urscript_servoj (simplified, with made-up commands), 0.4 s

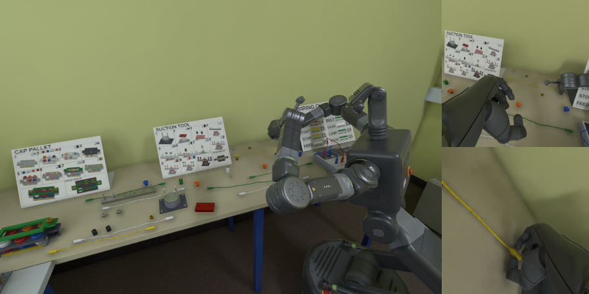R joints 121 32 -122 95 -114 85 -91, 594 -259 778, -17 -29 -94, 86 -51 0, 8, tips 17 31 106, 18 63 107, 6 43 74, -10 40 66, -21 39 59. L joints 133 69 -76 127 103 -67 80, 420 145 1068, 0 -65 -76, -100 0 0, 18, tips 17 -24 106, 17 -70 108, 6 -44 75, -10 -40 66, -21 -39 59. Torso joints 138. Base. Camera -28 994 1496, 63 -62 -46, -72 -69 -6
right: servoj([2.1171, 0.5588, -2.1280, 1.6521, -1.9936, 1.4908, -1.5822])
right: rq_move(235)
right: set_thumb([0.017, 0.031, 0.106])
right: set_index([0.018, 0.063, 0.107])
right: set_middle([0.006, 0.043, 0.074])
right: set_ring([-0.010, 0.040, 0.066])
right: set_little([-0.021, 0.039, 0.059])
left: servoj([2.3159, 1.2111, -1.3314, 2.2147, 1.7936, -1.1655, 1.4035])
left: rq_move(207)
left: set_thumb([0.017, -0.024, 0.106])
left: set_index([0.017, -0.070, 0.108])
left: set_middle([0.006, -0.044, 0.075])
left: set_ring([-0.010, -0.040, 0.066])
left: set_little([-0.021, -0.039, 0.059])
set_torso([0.138])
set_base([0.000, 0.000, 0.0000])

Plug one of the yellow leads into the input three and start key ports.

right: servoj([2.1155, 0.5584, -2.1286, 1.6517, -1.9916, 1.4905, -1.5831])
right: rq_move(254)
right: set_thumb([0.017, 0.035, 0.106])
right: set_index([0.018, 0.057, 0.107])
right: set_middle([0.006, 0.043, 0.075])
right: set_little([-0.022, 0.039, 0.060])
left: servoj([2.3171, 1.2106, -1.3305, 2.2144, 1.7944, -1.1665, 1.4038])
left: rq_move(206)
set_base([0.000, 0.000, 0.0002])
